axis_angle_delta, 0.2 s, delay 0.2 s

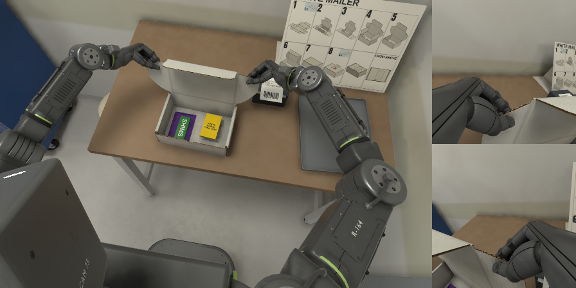R 651 -138 998, -16 78 -60, 99 15 -7, 0, tips 13 30 105, 18 41 105, 3 42 104, -10 42 102, -23 42 92. L 655 148 1000, -4 -79 -62, -100 0 6, 0, tips 13 -33 104, 17 -44 104, 4 -44 105, -10 -43 103, -23 -43 91. Base. Camera 126 -112 1652, 41 6 -91, 16 -99 1

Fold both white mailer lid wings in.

right position: -0.9 -0.1 0.0; rotation: -0.14 0.02 -0.99 12.3; gripper: 0.0; thumb: 0.1 1.5 -0.5; index: -0.1 -0.7 -0.2; middle: 0.0 -0.3 -0.2; ring: 0.1 -0.1 0.0; little: 0.0 0.0 0.0
left position: -0.5 0.2 0.0; rotation: 0.10 0.03 0.99 6.8; thumb: 0.2 -1.4 -0.5; index: 0.0 0.3 -0.1; middle: 0.0 0.3 -0.1; ring: 0.1 0.4 -0.2; little: 0.0 0.0 0.0
base: 0.0 0.0 0.0
